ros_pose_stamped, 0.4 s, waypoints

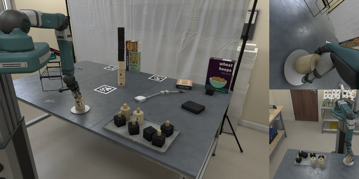R 230 435 75, 25 -9 -96, 1 100 -9, 89, tips 15 -5 124, 21 98 126, 4 98 125. Base. Camera 394 -917 730, 17 90 -39, 98 -18 1
pose: {position: {x: 0.2302, y: 0.4353, z: 0.0750}, orientation: {x: 0.001, y: 0.991, z: -0.045, w: 0.124}}
gripper: {position: 0.0885}
thumb: {thumb_x: 0.0153, thumb_y: -0.0054, thumb_z: 0.1242}
index: {index_x: 0.0207, index_y: 0.0981, index_z: 0.1255}
middle: {middle_x: 0.0042, middle_y: 0.0981, middle_z: 0.1253}
base: {forward: 0.0000, left: 0.0000, turn_left: 0.000}

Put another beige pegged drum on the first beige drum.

pose: {position: {x: 0.2515, y: 0.4240, z: 0.1416}, orientation: {x: 0.041, y: 0.992, z: -0.049, w: 0.112}}
gripper: {position: 0.0855}
thumb: {thumb_x: 0.0153, thumb_y: -0.0041, thumb_z: 0.1243}
index: {index_x: 0.0207, index_y: 0.0967, index_z: 0.1255}
middle: {middle_x: 0.0042, middle_y: 0.0970, middle_z: 0.1253}
base: {forward: 0.0001, left: 0.0000, turn_left: 0.000}
